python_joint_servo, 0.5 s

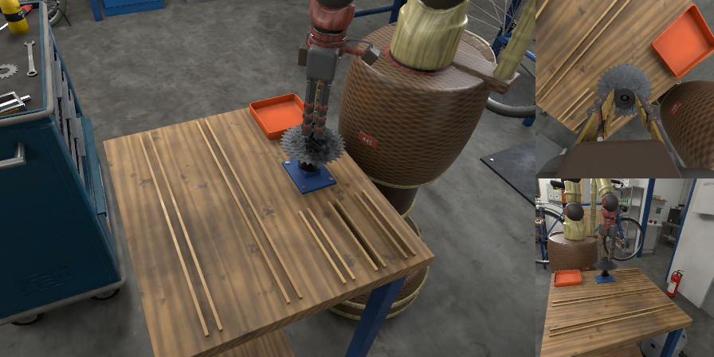R joints 1 -6 36 113 0 37 61, 440 -7 156, 0 0 -100, -88 -47 0, 42. Torso joints 255. Base. Camera 1000 391 668, -51 -48 -71, -71 71 3
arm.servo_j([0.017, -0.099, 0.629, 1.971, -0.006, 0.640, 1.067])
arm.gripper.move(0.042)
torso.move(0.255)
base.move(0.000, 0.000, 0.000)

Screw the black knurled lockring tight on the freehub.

arm.servo_j([0.017, -0.102, 0.631, 1.972, -0.006, 0.635, 2.152])
arm.gripper.move(0.039)
